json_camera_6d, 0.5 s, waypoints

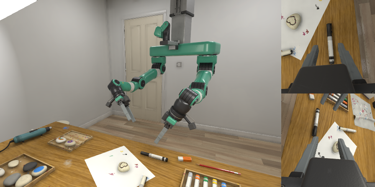R -49 135 785, 46 75 -48, -39 -32 -87, 42. L 85 211 699, -45 81 38, 44 -17 88, 42. Base. Camera 468, -1 -98 -22
{"right": {"position": [-0.049, 0.135, 0.785], "rotation": [0.801, -0.582, -0.143, -0.386, -0.318, -0.866], "gripper": 0.042}, "left": {"position": [0.085, 0.211, 0.699], "rotation": [-0.778, -0.562, 0.281, 0.442, -0.171, 0.880], "gripper": 0.042}, "base": [0.000, 0.000, 0.000]}

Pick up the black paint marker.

{"right": {"position": [-0.048, 0.219, 0.804], "rotation": [0.801, -0.581, -0.143, -0.386, -0.318, -0.866], "gripper": 0.042}, "left": {"position": [0.087, 0.301, 0.720], "rotation": [-0.778, -0.562, 0.281, 0.442, -0.171, 0.881], "gripper": 0.042}, "base": [0.000, 0.000, 0.000]}
